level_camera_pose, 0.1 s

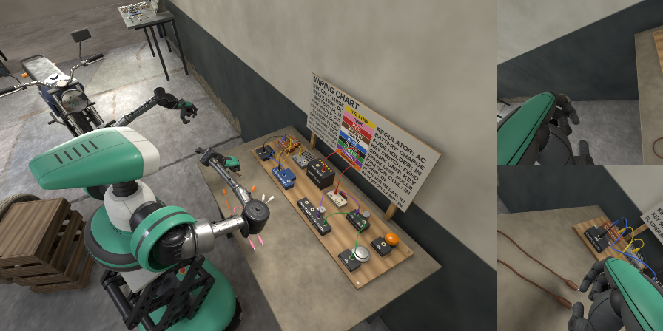R -163 926 849, 3 100 -2, 67 0 74, 8, tips 17 31 106, 18 63 108, 6 44 74, -10 40 66, -22 39 60. L -359 762 1080, 7 100 -4, -48 0 -88, 15, tips 17 -26 106, 17 -68 107, 6 -43 74, -10 -40 66, -21 -39 59. Base. Camera 984, -6 72 69, 100 8 0
R459732462503600498567500574008t500500500i500500500m500500500r500500500l500500500 L410691520507600496452500412015t500500500i500500500m500500500r500500500l500500500 B500500500

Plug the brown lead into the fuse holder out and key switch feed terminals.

R460740463503600498568500573008t500499500m500500499r500500499 Lm500500499l500500499
